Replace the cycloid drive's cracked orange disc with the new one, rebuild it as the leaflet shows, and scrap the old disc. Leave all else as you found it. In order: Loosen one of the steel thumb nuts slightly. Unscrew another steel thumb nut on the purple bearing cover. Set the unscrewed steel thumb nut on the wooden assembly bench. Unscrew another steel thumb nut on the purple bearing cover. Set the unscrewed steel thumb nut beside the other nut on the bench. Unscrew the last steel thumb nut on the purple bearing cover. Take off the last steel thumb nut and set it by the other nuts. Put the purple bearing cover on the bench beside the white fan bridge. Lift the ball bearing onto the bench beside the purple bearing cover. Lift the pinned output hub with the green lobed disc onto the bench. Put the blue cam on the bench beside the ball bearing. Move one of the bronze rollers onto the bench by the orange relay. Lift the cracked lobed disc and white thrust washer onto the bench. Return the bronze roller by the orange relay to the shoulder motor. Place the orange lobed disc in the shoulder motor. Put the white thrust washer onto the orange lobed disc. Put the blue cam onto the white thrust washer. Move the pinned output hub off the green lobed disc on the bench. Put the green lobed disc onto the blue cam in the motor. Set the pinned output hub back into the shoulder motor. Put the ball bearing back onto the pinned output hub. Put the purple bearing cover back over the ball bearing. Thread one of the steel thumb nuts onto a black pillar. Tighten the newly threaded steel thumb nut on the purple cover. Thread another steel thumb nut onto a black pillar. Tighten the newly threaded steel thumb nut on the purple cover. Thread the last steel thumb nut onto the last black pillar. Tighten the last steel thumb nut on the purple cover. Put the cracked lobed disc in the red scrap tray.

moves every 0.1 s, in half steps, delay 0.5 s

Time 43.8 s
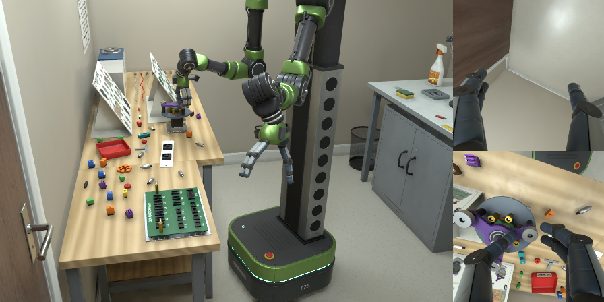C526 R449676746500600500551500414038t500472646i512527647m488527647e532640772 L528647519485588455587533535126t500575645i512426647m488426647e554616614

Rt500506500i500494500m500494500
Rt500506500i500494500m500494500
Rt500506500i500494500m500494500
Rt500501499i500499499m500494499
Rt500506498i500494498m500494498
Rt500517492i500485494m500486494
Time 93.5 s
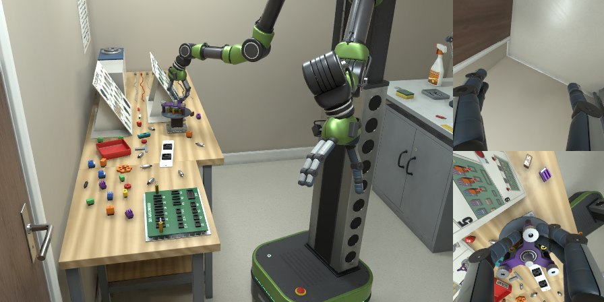C526 R444677770507600499598493480025t500479645i512521647m488521646e532607727 L557618459485588455588533535126t500575645i512426647m488426647e583588554

Rt500510496i500490497m500493497
Rt500511496i500490497m500492497
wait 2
R503498501498494501500t500510496i500490497
R503498501498486501500
R503498501500474500500t500511496m500492497
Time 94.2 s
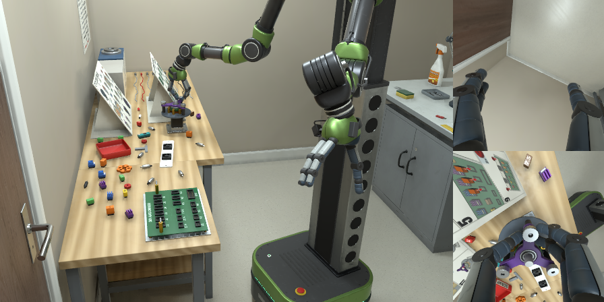C526 R444677770507600499598493480016t500484645i512520646m488515646e532607727 L557618459485588455588533535126t500575645i512426647m488426647e583588554

R503498501500462500500i500489497
R503498501500452500500
R503498501500448500500t500512495
R503498501500446500500t500513495i500488496m500491497
R503498501500446500500t500514494i500487496m500490496
R503498501498446501500
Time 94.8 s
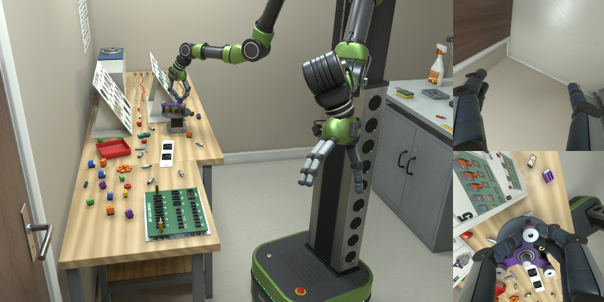C526 R444677770507600499599493490016t500485645i512520646m488515646e532607727 L557618459485588455588533535126t500575645i512426647m488426647e583588554

R503500501498446501500i500488496m500492497
R503500501500444500500m500494498
R503500501500444500500
R503498501499444498500
R503498501499446498500
